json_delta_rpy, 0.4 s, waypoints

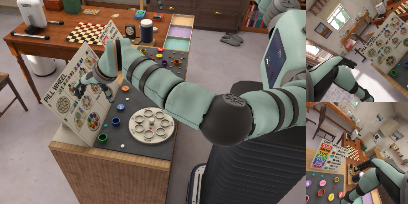R 576 -437 376, 0 0 -100, 81 -59 0, 81, tips 13 -10 103, 18 89 104, 3 89 105. L 600 261 385, 0 0 -100, -100 5 0, 81, tips 13 10 103, 18 -89 104, 3 -89 105. Camera 325 713 881, 15 -68 -72, -98 -22 1

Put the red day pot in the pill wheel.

{"right": {"position": {"x": 1.5, "y": 0.6, "z": -102.0}, "rotation": {"roll": 0.0, "pitch": 0.2, "yaw": 0.0}, "thumb": {"thumb_x": -0.1, "thumb_y": 0.0, "thumb_z": 0.0}, "middle": {"middle_x": -0.1, "middle_y": 0.0, "middle_z": 0.0}}, "left": {"position": {"x": 0.9, "y": -0.3, "z": -101.5}, "rotation": {"roll": -0.2, "pitch": 0.5, "yaw": 0.0}}}
